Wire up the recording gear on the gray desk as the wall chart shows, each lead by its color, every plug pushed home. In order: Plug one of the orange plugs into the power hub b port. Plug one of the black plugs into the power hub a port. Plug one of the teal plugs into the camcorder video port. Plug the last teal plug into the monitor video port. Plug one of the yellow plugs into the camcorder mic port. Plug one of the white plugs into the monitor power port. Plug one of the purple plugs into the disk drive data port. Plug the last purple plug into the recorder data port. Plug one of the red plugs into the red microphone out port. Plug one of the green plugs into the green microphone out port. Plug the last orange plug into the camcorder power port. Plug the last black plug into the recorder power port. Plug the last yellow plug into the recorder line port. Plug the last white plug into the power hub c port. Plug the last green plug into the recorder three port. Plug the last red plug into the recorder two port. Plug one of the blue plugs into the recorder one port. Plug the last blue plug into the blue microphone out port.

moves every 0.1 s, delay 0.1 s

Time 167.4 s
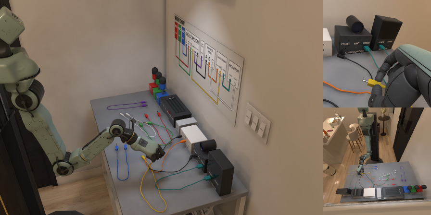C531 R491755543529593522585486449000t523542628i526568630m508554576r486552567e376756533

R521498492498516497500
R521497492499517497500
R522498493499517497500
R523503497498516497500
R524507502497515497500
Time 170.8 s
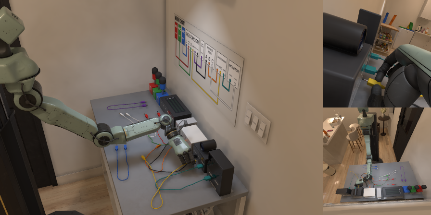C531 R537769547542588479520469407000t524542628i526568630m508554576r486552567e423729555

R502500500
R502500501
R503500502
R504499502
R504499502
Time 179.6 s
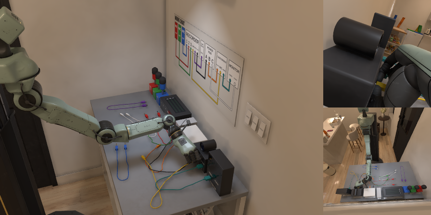C531 R544769549542589483528469409002t523541628i525568630m508554576r486552567e426725556

Rt500498500i500502500
Rt501495501i500505500
Rt501495501i500505500
Rt501496500i500505500
Rt501497499
Ri500499500
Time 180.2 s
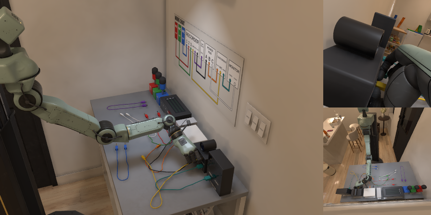C531 R544770549542589483528469409010t524536628i525574630m508554576r486552567e426725556

Rt499500501i498501500m500498514r500497512
Ri499499500
Rt499503500i499497499m500499508r500498507
Rt500505498i500495498m500500496r500500497
R498500499t499501501i499502501m500500499r500500499
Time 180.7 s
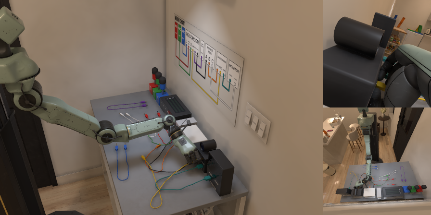C531 R544770549542589483528469409009t523535628i524575630m508552588r486548578e427725556

R496500499m500500503r500500503
R494500498m500499504
R494500498i500501500m500500503
R495501498
R495501498t500501500
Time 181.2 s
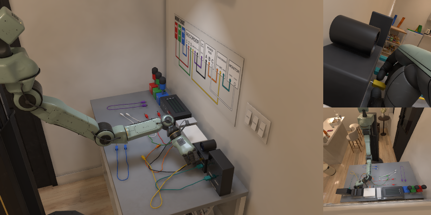C531 R542770549542589483528469409008t522537629i524576631m508551589r486548579e424727555

R496501499
hold
hold
R500500500i500499500
Rt500503499i500496500
Rt500504499i500495500
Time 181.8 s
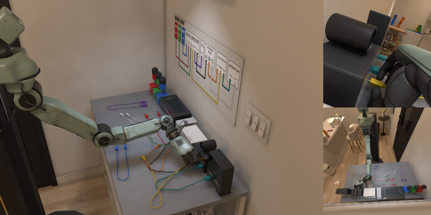C531 R541770548542589483528469409007t522537629i524575630m508552590r486549580e423729555

Rt500504500i500495500
Ri500495500
Rt500502500i500495500
Rt501502498i501496498m500501499
Rt502509494i502490494m500500497r500500497
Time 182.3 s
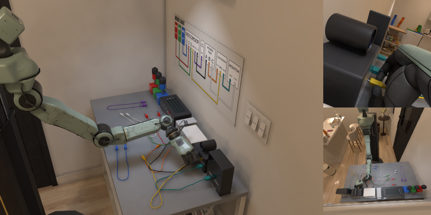C531 R541770548542589483528469409000t522541629i524570631m508552590r486549580e423729554

Rt502516491i503485490m500499496r500500496
Rt502516491i503485490m500500496
Rt502517492i502483490m500500496r500500497
Rm500500496r500500497
Rm500500496r500500497
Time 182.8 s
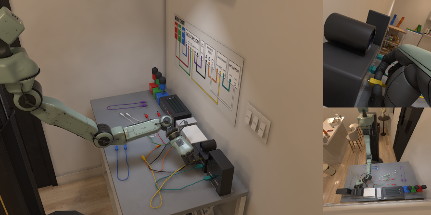C531 R541770548542589483528469409000t522543627i527568630m508552584r486549575e423729554

Rm500500496r500501497
Rm500500496r500501497
R500500500
R501500500m500501497r500501497
R502500501
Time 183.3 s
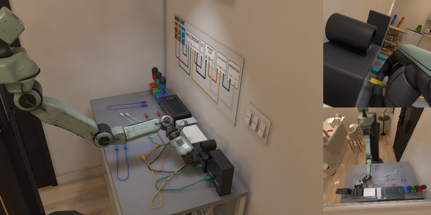C531 R541770548542589483528469409000t522543628i525568630m508552578r486550571e423729555

R503500501
R503499502m500501499r500501499
R504499502
hold
R505500502
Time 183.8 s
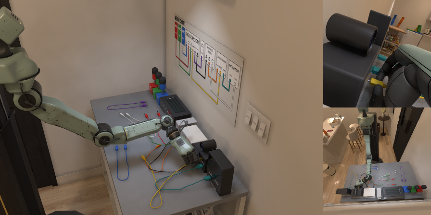C531 R541770548542589483528469409000t521543627i525568630m508554576r486551568e424728555

R505500503
R506500503
R507500503
hold
R507499503
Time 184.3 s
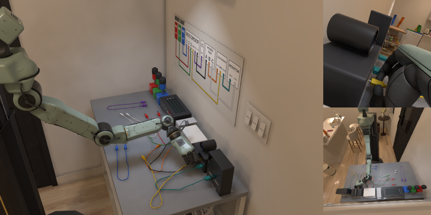C531 R542770548542589483528469409000t520543627i525568630m508554576r486551568e424727555

R508499504
R508500504
R506500503
hold
hold
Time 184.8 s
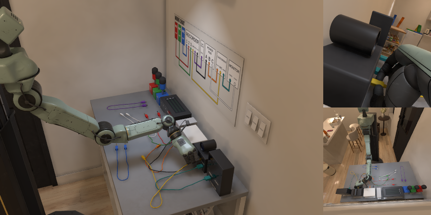C531 R543770549542589483528469409000t520543627i525568630m508554576r486551568e425726555

R504499502
R503499502t506516492
R502499501
R500499501
R500499501
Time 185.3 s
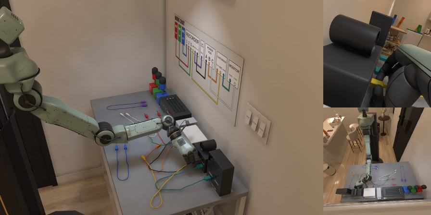C531 R542770549542589483528469409000t521543627i525568630m508554576r486551568e425727555

R499499500
hold
hold
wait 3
R499500500
R498500499
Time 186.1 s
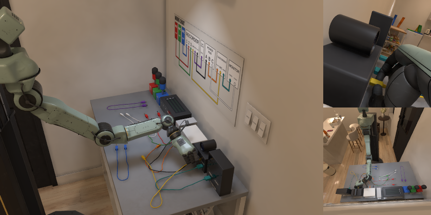C531 R542770549542589483528469409000t522543627i525568630m508554576r486551568e424727555

hold
hold
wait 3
R500499500
hold
hold
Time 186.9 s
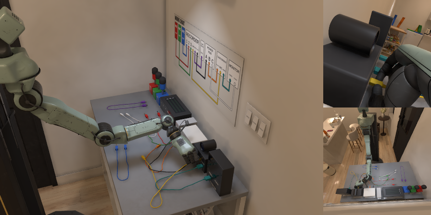C531 R542770549542589483528469409000t522543628i525568630m508554576r486551568e424727555

hold
Rt502510495i502489494
Rt500502499i500498499
Rt500499500i500501500
R499500500
Rt501500500i500501500
Rt500499500
Rt500496500i499504499
Rt500493500i499508499m500499506r500498505
Rm500498509r500497507
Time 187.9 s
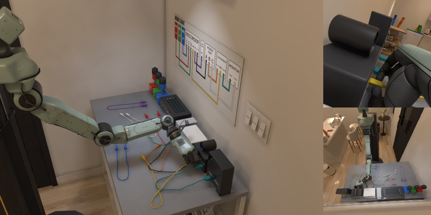C531 R542770549542589483528469409004t522540628i524571630m508554576r486551568e424727555

Rt500498501i499503501m500499510r500497508
Rt500501501i500500501m499500507r500499506
Rm499501505r500500504
Rt500501500r500501503
hold
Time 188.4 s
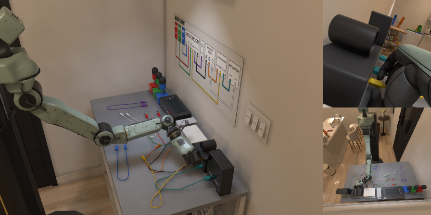C531 R542770549542589483528469409010t522536629i523577631m508552588r486548578e424727555

Rr500500501
R499498500
R496495500
R491489501
R487481504
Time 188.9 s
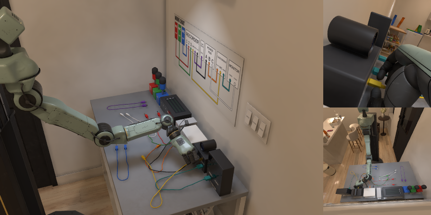C531 R542769549542589483528469409010t522536629i524577631m507553589r486548580e423728555

R483477508500498501500
R479480513500493502500
R476483518500488502500
R474486521500484503500
R474487523500483503500
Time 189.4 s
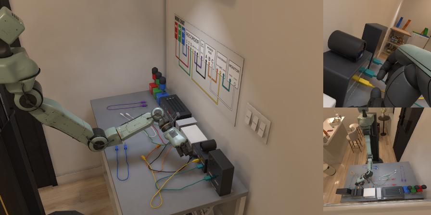C531 R531758555542590488538470413010t522536629i524577631m507553589r486548580e414736554

R473487524501483503500
R473487524501483503500
R474487525501483503500
R474487525501483503500
R474487524501483503500
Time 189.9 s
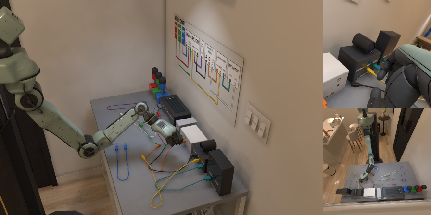C531 R516751569539592502566474430010t522536629i524577631m507553589r486548580e401745552

R474489525500483504500
R474491527500483504500
R475494529501484503500
R477499531501484503500
R478503533501485503500
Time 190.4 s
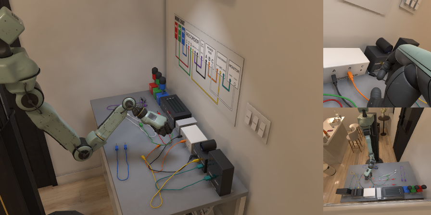C531 R501745584531594514586478454010t522536629i524577631m507553589r486548580e393748551

R478504534501485503500
R478505535501485503500
R477505534501485503500
R477505534501485503500
R478505534501486503500
